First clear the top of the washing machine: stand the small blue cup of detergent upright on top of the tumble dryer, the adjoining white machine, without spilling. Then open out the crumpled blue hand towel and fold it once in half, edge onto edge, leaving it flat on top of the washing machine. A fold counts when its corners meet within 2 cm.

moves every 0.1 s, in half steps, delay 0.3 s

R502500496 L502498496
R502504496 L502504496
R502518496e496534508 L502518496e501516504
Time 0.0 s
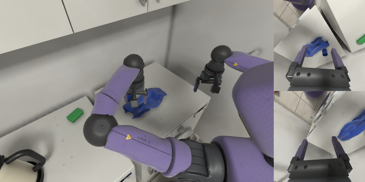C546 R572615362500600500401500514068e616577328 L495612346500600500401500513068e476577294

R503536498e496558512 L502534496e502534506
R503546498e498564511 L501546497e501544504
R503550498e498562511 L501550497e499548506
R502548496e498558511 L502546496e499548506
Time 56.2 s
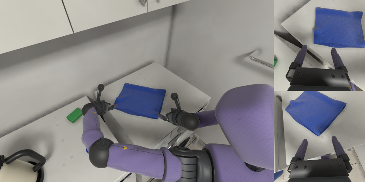C546 R532650358465564569589500545068e604627333 L458650375525565572594500467068e471607291

done
